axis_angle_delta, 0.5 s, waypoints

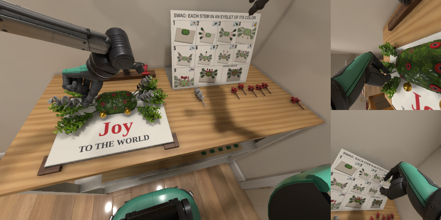R 520 -327 1122, 47 -16 -87, 81 -31 50, 10, tips 15 29 124, 15 65 125, 6 44 74, -10 40 66, -21 39 59. L 492 157 879, -35 48 -80, -79 -62 -2, 0, tips 15 -37 125, 17 -51 125, 6 -43 68, -10 -41 60, -22 -41 55. Base. Head -14 36. Camera 204 -21 1157, 59 -20 -78, -23 -97 7

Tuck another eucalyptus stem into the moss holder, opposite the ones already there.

right position: 0.0 0.0 0.0; gripper: 1.1; thumb: 0.0 0.0 0.0; index: -0.1 0.0 0.0; middle: 0.0 -0.1 -0.1; ring: 0.0 0.0 -0.1; little: 0.0 0.0 0.0
left position: 0.1 -0.1 0.2; rotation: 0.82 -0.15 0.55 0.9; thumb: 0.1 -0.7 -0.2; index: 0.0 0.2 -0.1; middle: 0.0 0.0 0.0; ring: 0.0 0.0 0.0; little: 0.0 0.0 0.0
head: -0.1 0.0
